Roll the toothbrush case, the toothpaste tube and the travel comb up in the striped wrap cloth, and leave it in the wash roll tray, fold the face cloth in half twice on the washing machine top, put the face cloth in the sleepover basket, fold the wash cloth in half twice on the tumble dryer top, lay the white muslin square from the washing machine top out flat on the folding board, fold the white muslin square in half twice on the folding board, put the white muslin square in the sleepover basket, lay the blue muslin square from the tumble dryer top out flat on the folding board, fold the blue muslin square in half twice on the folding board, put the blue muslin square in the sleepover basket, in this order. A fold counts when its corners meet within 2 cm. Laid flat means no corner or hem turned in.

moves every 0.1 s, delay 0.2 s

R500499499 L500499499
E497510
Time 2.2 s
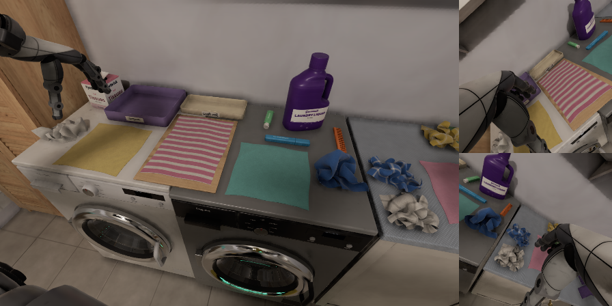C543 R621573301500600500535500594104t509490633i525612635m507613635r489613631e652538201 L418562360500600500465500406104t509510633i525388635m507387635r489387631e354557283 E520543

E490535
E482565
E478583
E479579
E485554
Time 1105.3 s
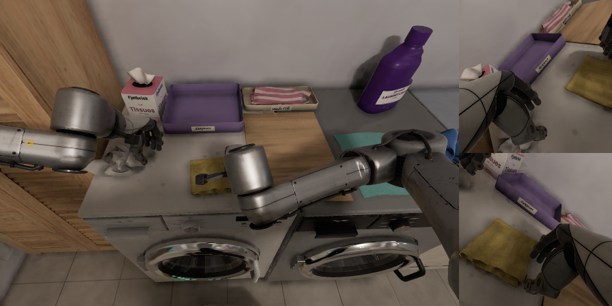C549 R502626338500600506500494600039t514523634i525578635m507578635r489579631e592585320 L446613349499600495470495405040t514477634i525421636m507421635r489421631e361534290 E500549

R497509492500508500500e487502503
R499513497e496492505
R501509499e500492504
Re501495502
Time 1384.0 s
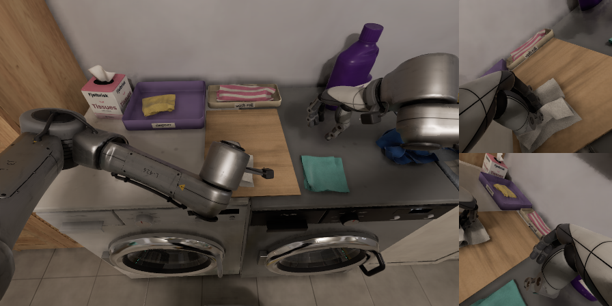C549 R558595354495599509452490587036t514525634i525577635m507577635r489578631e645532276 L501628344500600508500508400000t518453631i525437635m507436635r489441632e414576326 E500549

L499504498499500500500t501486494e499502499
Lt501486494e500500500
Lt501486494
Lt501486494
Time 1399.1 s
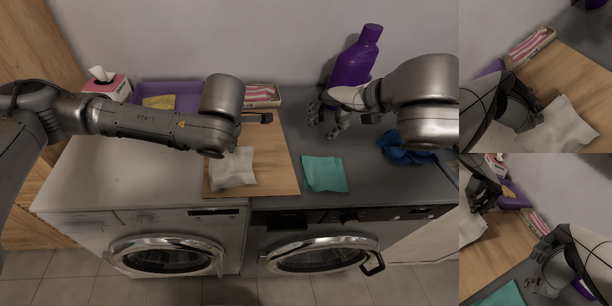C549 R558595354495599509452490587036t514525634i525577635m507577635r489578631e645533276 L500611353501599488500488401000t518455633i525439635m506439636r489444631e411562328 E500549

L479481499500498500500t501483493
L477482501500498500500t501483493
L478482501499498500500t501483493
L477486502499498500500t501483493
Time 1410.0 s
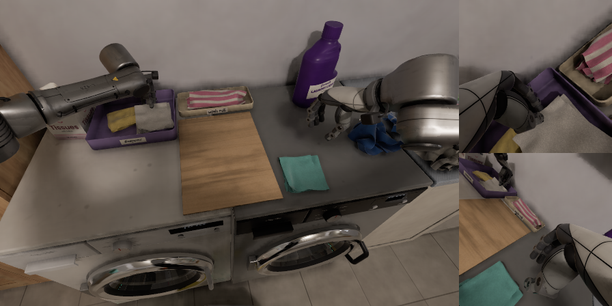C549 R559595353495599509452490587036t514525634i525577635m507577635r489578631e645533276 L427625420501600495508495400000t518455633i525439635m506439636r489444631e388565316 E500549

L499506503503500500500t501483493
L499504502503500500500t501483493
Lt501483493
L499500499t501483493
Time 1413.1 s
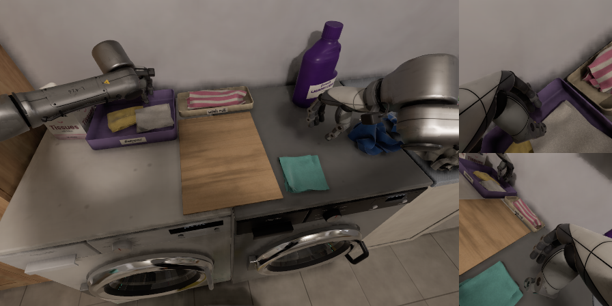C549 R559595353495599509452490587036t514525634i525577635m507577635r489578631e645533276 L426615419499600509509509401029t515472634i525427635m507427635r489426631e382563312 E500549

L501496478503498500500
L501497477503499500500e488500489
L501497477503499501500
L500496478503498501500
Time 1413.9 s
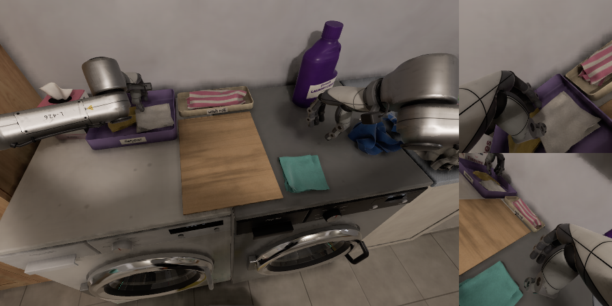C549 R559595354495599509452490587036t514525634i525577635m507577635r489578631e645532276 L427611402498598520514520403029t515472634i525427635m507427635r489426631e371564302 E500549

hold
hold
hold
L505487488498502500500t500503500i500498500m500497500r500497500
L511475477495505500500t500502500m500498500r500498500
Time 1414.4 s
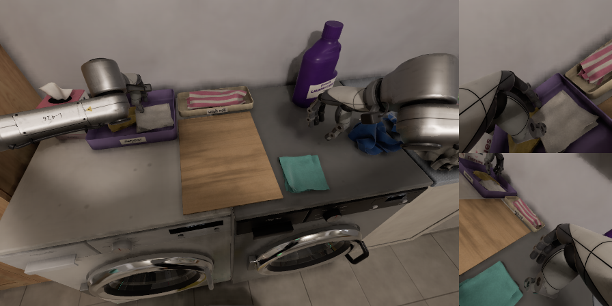C549 R559595354495599509452490587036t514525634i525577635m507577635r489578631e645532276 L427611402498598519514520403029t515472634i525427635m507427635r489426631e370564301 E500549

L514469472494506500500t499504500i500496500m500496500r500496500
L515471473494506500500t500502500i500498500m500499500r500499500
L521477476494505500500t500503500i500497500m500497500r500497500e501480504
L528483479494503500500
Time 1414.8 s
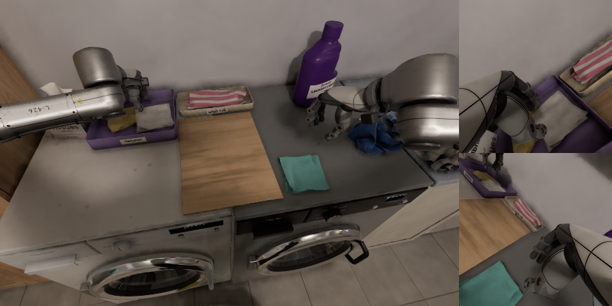C549 R559595354495599509452490587036t514525634i525577635m507577635r489578631e645532276 L430603395499599515509515402034t514474634i525424635m507424635r489423631e368559300 E500549

L534489482495502500500
L537492483496502499500
L538492483496502500500
L538493482496502500500
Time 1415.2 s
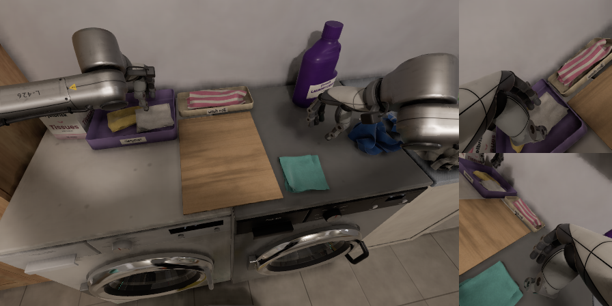C549 R559595354495599509452490587036t514525634i525577635m507577635r489578631e645533276 L441596386499600508504508400039t514477634i525421635m507421635r489421631e370553303 E500549

L537493483496502500500
L534494484496502500500e522496519
L522495489
hold
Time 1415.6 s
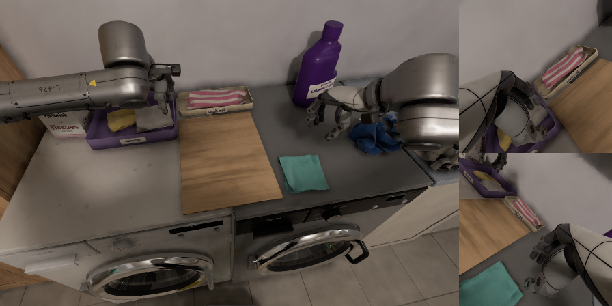C549 R559595354495599509452490587036t514525634i525577635m507577635r489578631e645532276 L457594379500600502501502400040t514477634i525421635m507421635r489420631e378553311 E500549

hold
hold
hold
hold
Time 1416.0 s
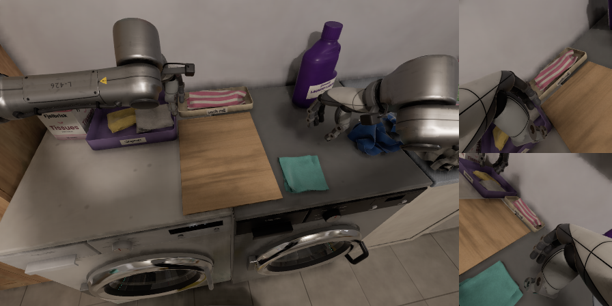C549 R559596354495599509452490587036t514525634i525577635m507577635r489578631e645533276 L463593376499600500500500400040t514477634i525421635m507421635r489420631e381552313 E500549

B499496501
B498489502
B497480503
B496472505
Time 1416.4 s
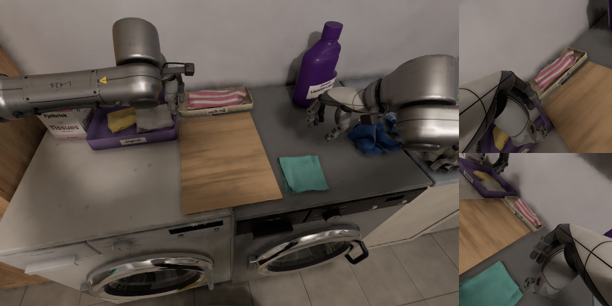C549 R559596354495599509452490587036t514525634i525577635m507577635r489578631e646533276 L463593376500600500500500400040t514477634i525421635m507421635r489420631e382552313 E500549

B495465506
L503499499 B493458507
B492451508
B492445510
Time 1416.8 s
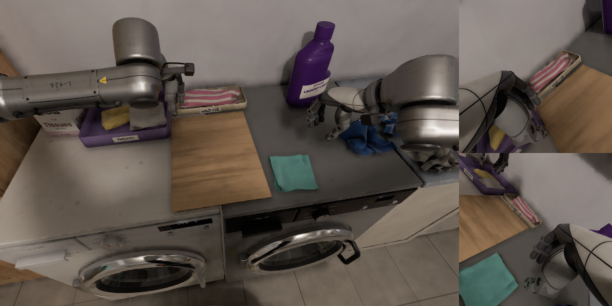C549 R559596353496599509452490587036t514525634i525577635m507577635r489578631e646533276 L463593376500600500500500400040t514477634i525421635m507421635r489420631e382552313 E500549

B491440510
B490436511
B490433512
B490430512
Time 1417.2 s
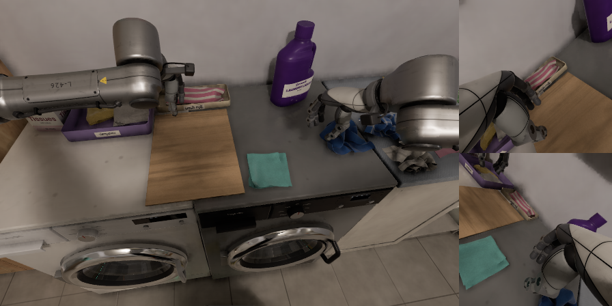C549 R559596354496599509452490587036t514525634i525577635m507577635r489578631e646533276 L463593376500600500500500400040t514477634i525421635m507421635r489420631e382552313 E500549

B489429512
B489428512
B489429512
B489430512
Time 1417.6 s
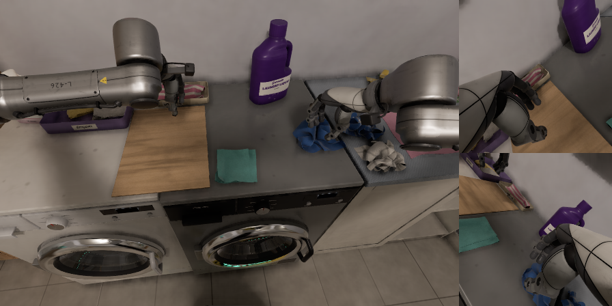C549 R559596354495599509452490587036t514525634i525577635m507577635r489578631e645533276 L463593376500600500500500400040t514477634i525421635m507421635r489420631e381552313 E500549

B490432512
B490435511
B491440510
B492445509
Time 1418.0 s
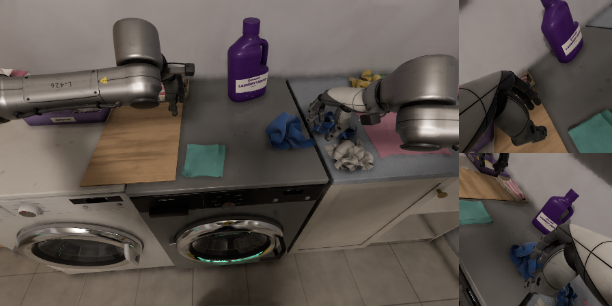C549 R559596354495599509452490587036t514525634i525577635m507577635r489578631e645533276 L463593376500600500500500400040t514477634i525421635m507421635r489420631e381552314 E500549

B492450509
B493457508
B494464506
B496472504
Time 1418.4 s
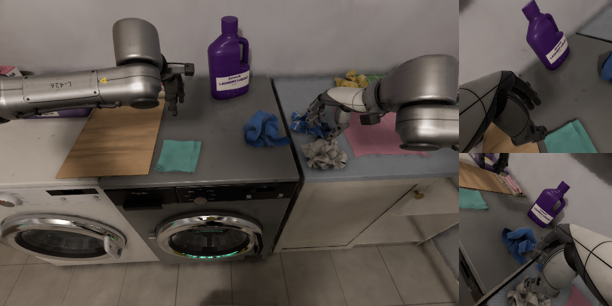C549 R558596354495599509452490587036t514525634i525577635m507577635r489578631e645533276 L463593376499600500500500400040t514477634i525421635m507421635r489420631e381552313 E500549

B497480504
B498488502
hold
hold
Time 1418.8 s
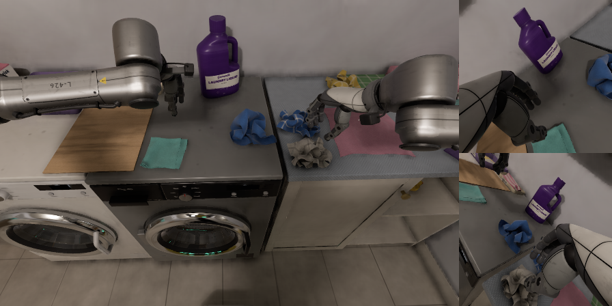C549 R558596354495599509452490587036t514525634i525577635m507577635r489578631e644533276 L462593376499600500500500400040t514477634i525421635m507421635r489420631e380552314 E500549

hold
hold
hold
hold
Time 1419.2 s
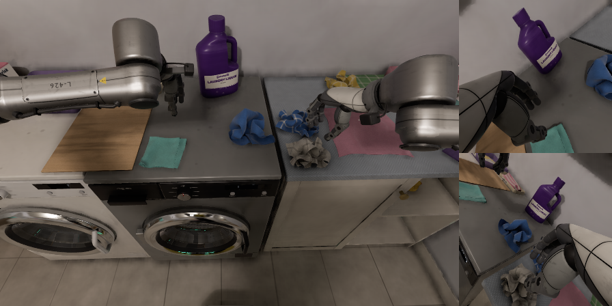C549 R558596354495599509452490587036t514525634i525577635m507577635r489578631e645533276 L463593376500600500500500400040t514477634i525421635m507421635r489420631e381552313 E500549

hold
hold
R492502511499503499500 L508504505499501500500
R485505524498506499500t500499500m500501500 L518508512499502500500
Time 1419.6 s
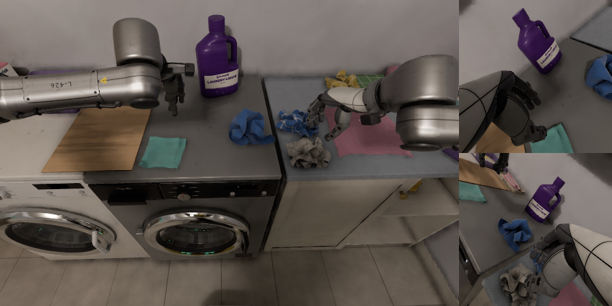C549 R559596354495599509452490587036t514525634i525577635m507577635r489578631e645533276 L463593376500600500500500400040t514477634i525421635m507421635r489420631e381552313 E500549

R481507530498507499500 L522511517499503500500
R482507530498507499500t500499500i500501500r500501500 L522511517499503500500
R482507528498507499500t500499500 L522509514499504499500
R482506527498507499500 L522508513499503499500
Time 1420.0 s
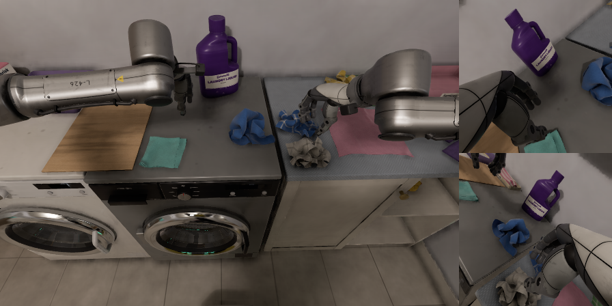C549 R554598362497600507458493590037t514524634i525577635m507578635r489578631e640537286 L469596381499600498498498400040t514477634i525421635m507421635r489420631e387555318 E500549

R482506528498507499500t500499500 L522509514499503500500
R482507529499507499500i500501500m500501500r500501500e473506531 L522510515499503500500
R482508529499507499500e472507530 L521510515499503499500e522505510
R483506527499507499500 L520509513500503499500e523503510
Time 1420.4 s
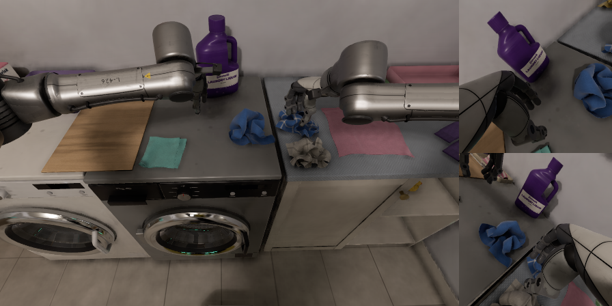C549 R547601374499600503467497594038t514524634i525578635m507578635r489578631e631541300 L479601387499600496493496400040t514477634i525421635m507421635r489420631e397557323 E500549

R489503516499505499500 L512504507
R495500504
hold
L499499498500500500500
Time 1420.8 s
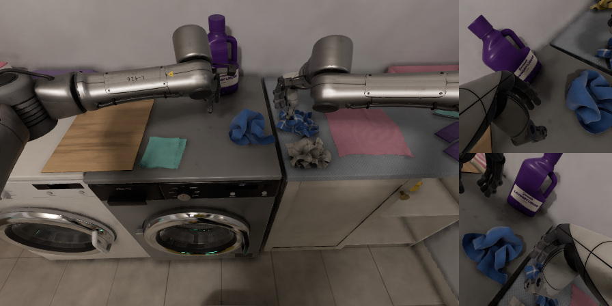C549 R541605384500600500476500597039t514523634i525579635m507579635r489579631e621543309 L487605392499600494489494401040t514477634i525421635m507421635r489420631e405558326 E500549

hold
R500500500
hold
hold
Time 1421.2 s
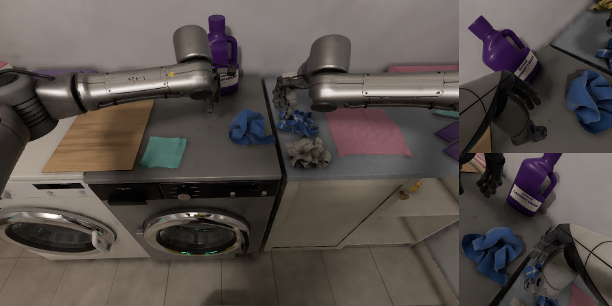C549 R541604385500600500476500597039t514523634i525579635m507579635r489579631e621543310 L487605393499600494489494401040t514477634i525421635m507421635r489420631e405559326 E500549

hold
R500498499
hold
R500499499 L500499499
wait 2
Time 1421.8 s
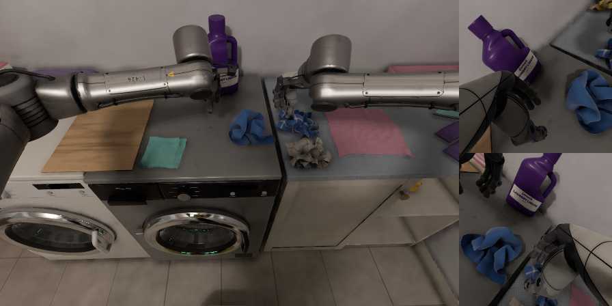C549 R541604385500600500476500597039t514523634i525579635m507579635r489579631e621543310 L487605392499600494489494401040t514477634i525421635m507421635r489420631e405558326 E500549

R497503498504501500500t500501500r500498500 L502501494501507499500t500499500i500501500m500501500r500501500
R495508497507502501500t500505499i500498500m500499500r500497500 L504503490501514499500t500498500i500502500r500502500
R493511496508502502500t500501500i500499500r500498500 L505505488501517499500t500496500
R493510496508502502500t500502500i500496500m500496500r500497500 L505504489501518499500t501492499i499503500m500501500r500502500
R494511496508502501500t500502500i500499500m500499500 L506505488502518499500t500499500i500501500m500502500
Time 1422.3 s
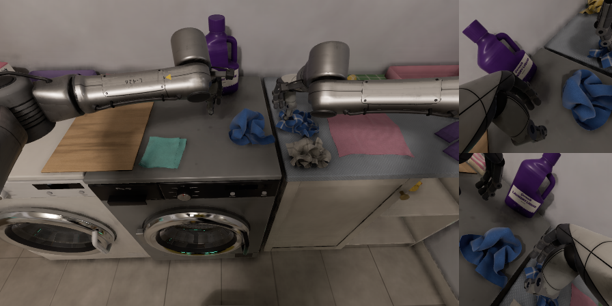C549 R540606385500600505478495597038t514525634i525578635m507579635r489578631e622546309 L488606391499600495479495402038t514476634i525422635m507422635r489421631e403559325 E500549

R494511497508503501500t501509498i500496499m500498499r500497500 L505505488502517499500t500497500i500502500m500501500r500502500
R494511497508503502500t500501500i500498500m500498500 L505505488501517499500t500502500i500501500
R493510496508502502500i500500501m500499500r500497500 L505504488501517499500t500501500i499500500r500502500
R494511496508502501500t500503500i500498500m500498500r500498500 L506504488501517499500t500497500i500502500m500501500
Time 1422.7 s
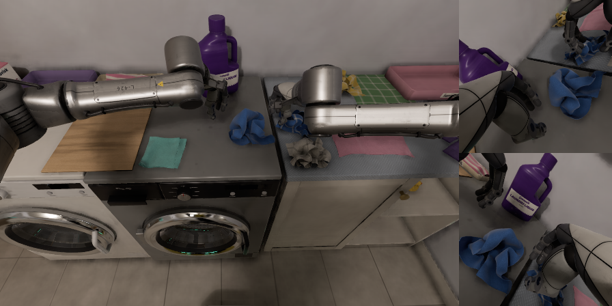C549 R537611384498599517481483597031t515529633i525575635m507576635r489575631e622554309 L490608386499600498455498411032t515472634i525424635m507423635r489424631e399561323 E500549

R494511496507503501500t500500501i500499500m500498500r500498500 L506505489501517499500t500500501i500501500
R496512497507503502500t500499500m500501500e496519499 L506508490501518499500t500501500m500500501r500501500e497499499
R497513498508502501500t500503500i500497500m500499500r500498500 L506512492501518498500t500496499i500503500m500502500e498500499
R499514497508502501500t500501500i500499500 L505515494501517497500t500500499i500501500m500503500
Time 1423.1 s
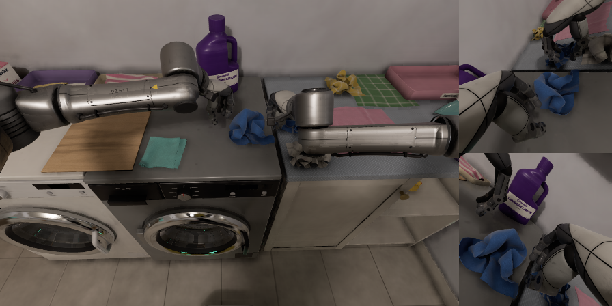C549 R535615383497596527486472595026t515531634i525573635m507574635r489572631e621563308 L493610382500600500434500425029t515471634i525426635m507424635r489425631e397561322 E500549

R499513497507502501500t500503500i500497500m500496500 L505517496501517497500t500500501m500502500r500501500
R500513497507502501500i500497500m500496500r500499500 L505518497501517498500t500502501m500502500
R500513497507502501500t500501500i500499500m500501500 L506516497501515498500
R500509497t500506499i500497499m500499500 L504509498501509498500
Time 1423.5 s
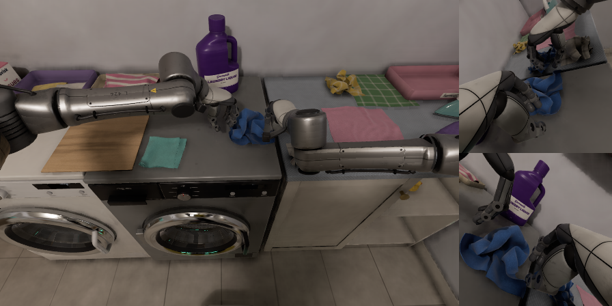C549 R534621383496592538489462592024t515532634i525571635m507572635r489570631e621572306 L496617380503600501417503445028t515471634i525428635m507426635r489426631e396562321 E500549

Rt500499500i500499500
Rt500501500m500499500
Rt500506498i499496499m500498499 L499499499500500500500
Rt501513497i499493498m500497499
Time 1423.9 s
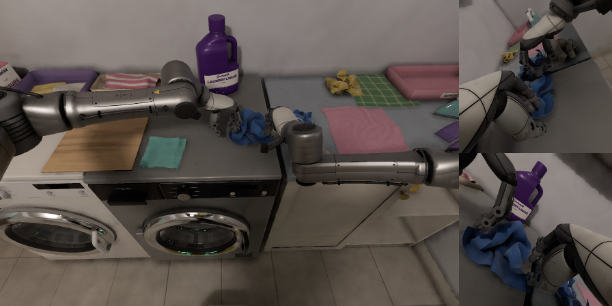C549 R534624383496590543491456590018t516535633i525568635m507570635r489569631e620577304 L498621379505600502410505458028t515471634i525427635m507427635r489427631e397564322 E500549

Rt499497501i500501501m500501501
Rt499498501i500501501m500500501
R499501500t498491502i501505501 L499503498
R499504501 L499508498500501501500
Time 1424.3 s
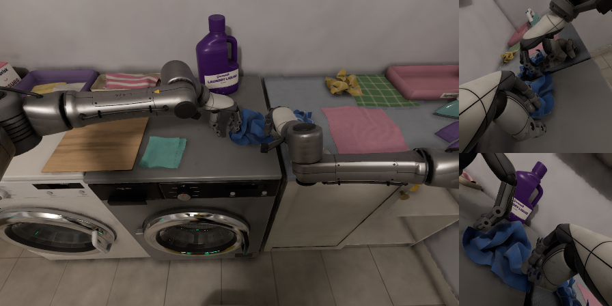C549 R534624383496590543491456590009t517541632i524564634m507568634r489569631e620577304 L498621379505600502409505458028t515471634i525427635m507427635r489427631e397564322 E500549

R499506501501501500500 L500510498
R500506500 L500509498499500501500
R500506500 L501509498
R499506500 L501509498500500501500
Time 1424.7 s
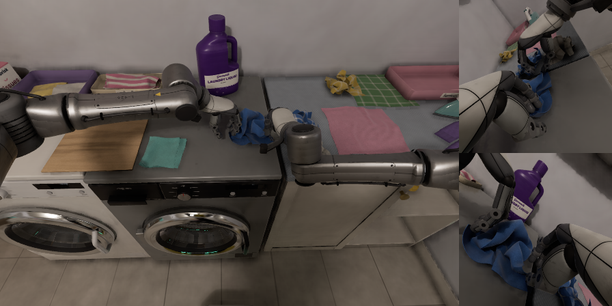C549 R534626383496590544492456589020t516533634i525569635m507569635r489569631e620579305 L498624379504600502409505459028t515471634i525427635m507427635r489427631e398565322 E500549

R499505500 L500509499
R499505500 L500508499500500501500
Re497499503 L500505499
hold
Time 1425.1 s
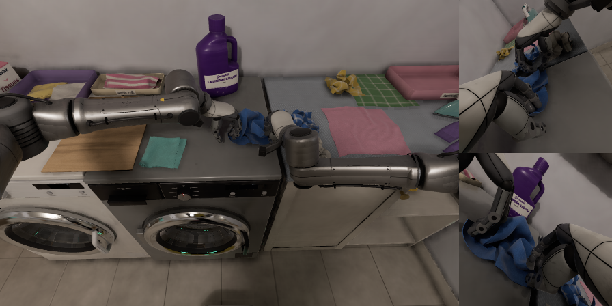C549 R534629384496590544492456589020t516533634i525569635m507569635r489569631e619581304 L498628379503600501409503458028t515471634i525427635m507427635r489427631e399567322 E500549

hold
hold
R500500499
R500501500
R500502500
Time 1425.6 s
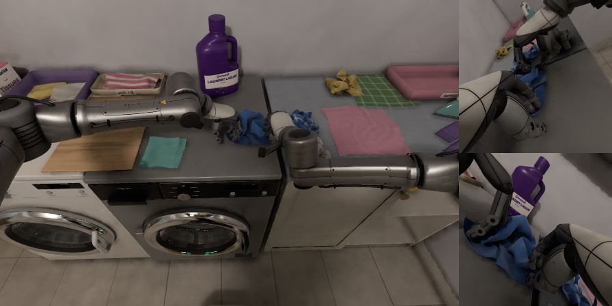C549 R534630384496590544492456589020t516533634i525569635m507569635r489569631e619580305 L498630379502600501409503458028t515471634i525427635m507427635r489427631e399568322 E500549

R500502500
hold
hold
hold
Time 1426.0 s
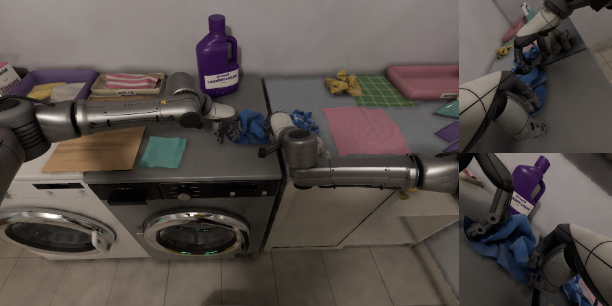C549 R534630384496590544492456589019t516534634i525569635m507569635r489569631e619581305 L498630379502600501409503458028t515471634i525427635m507427635r489427631e399568322 E500549

hold
Rt499497501
hold
Rt499496501
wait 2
Rt499495501 Lt500497500i500503500m500503500r500503500
L501499500t500495499i500502500m500501500r500506500
Lt500498500i500501500m500501500r500501500
L502499500t501497500i500503500m500503500r500502500
Rt499495501 Lt501496500i500505500m500505500r500504500
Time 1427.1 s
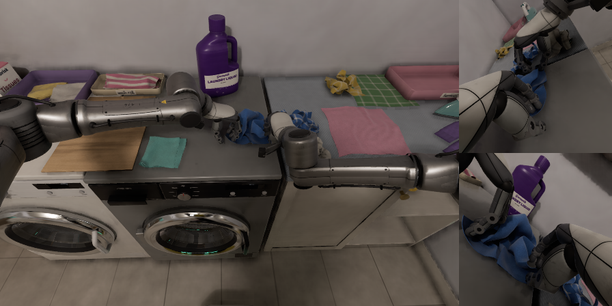C549 R534630385496590544492456589019t516534634i525569635m507569635r489569631e619581305 L498630379502600501409503458023t515468634i525429635m507429635r489431631e399568322 E500549

Rt499494501 L501499499m500505500r500505500
L501499499t501496500i500505500m500505500r500505500
L502499500t501496500i500505500m500505500r500505500
Li500505500m500505500r500505500
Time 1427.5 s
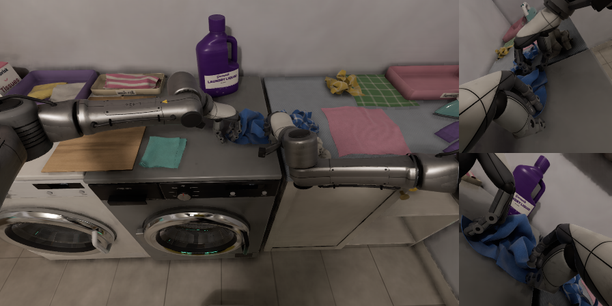C549 R534630385496590544492456589019t516534634i525569635m507569635r489569631e618581305 L499630379502600501409503458014t516464634i525434635m507434635r489435631e400568322 E500549

Lt501496500i500505500m500505500r500505500
Rt499494501 Lt501496500i500505500m500505500r500505500
Li500506500m500505500r500505500
Rt499493501 Lt501496500i500506500m500505500r500506500
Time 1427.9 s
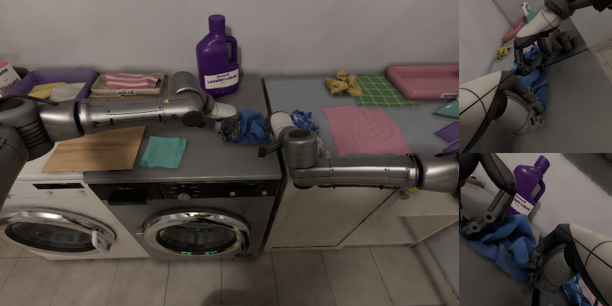C549 R534630385496590544492456589019t516533634i525569635m507569635r489569631e618581305 L499630380502600501409503458003t517460634i525440636m507440635r489441632e401568323 E500549

Rt499493502 Lt501496500i500506499m500506500r500505500
Lt501495500
Lt501494499m500504499
Lt501492499
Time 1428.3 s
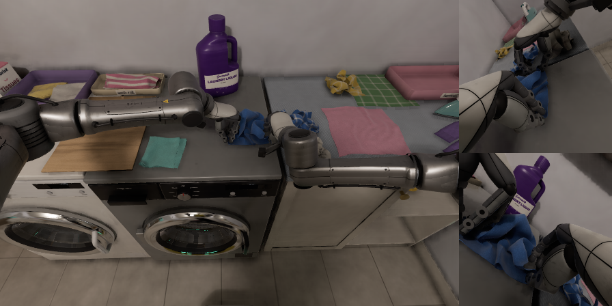C549 R534630385496590544492456589020t516533634i525569635m507569635r489569631e618581305 L499630380502600501409503458000t517458635i525445636m507446636r489447632e401568323 E500549

Lt501492498i499504499m500504498
Rt499492501 Lt502485495i498508497m499507497
Lt503477491i497512495m499509496
Lt503476490m499509495
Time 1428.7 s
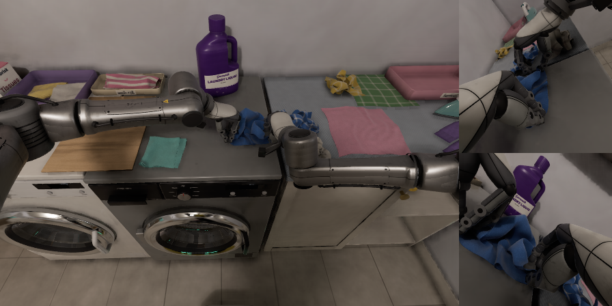C549 R534630385496590544492456589019t516533635i525569635m507569635r489569631e618581305 L499630380502600501409503458000t517456635i525448635m507446637r489448632e401568323 E500549

Lt503477491i496511495
Lt502478491m499507496
L499499498500499500500t502479491
L495498496500496500500t502479491
L492497493500492500500t502479491
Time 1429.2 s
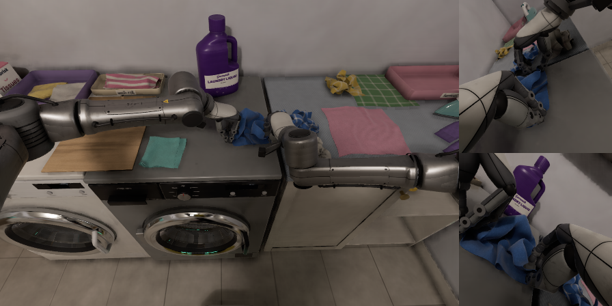C549 R534630385496590544492456589020t516533634i525569635m507569635r489569631e619581305 L499630380502600501409503458000t518454635i527448635m507448636r489448632e401568323 E500549

L490496492500491500500t502479491
L489496492500491500500t502479491
Rt499492500 L490496491500490500500t502479491
L490496491500490500500t502479491
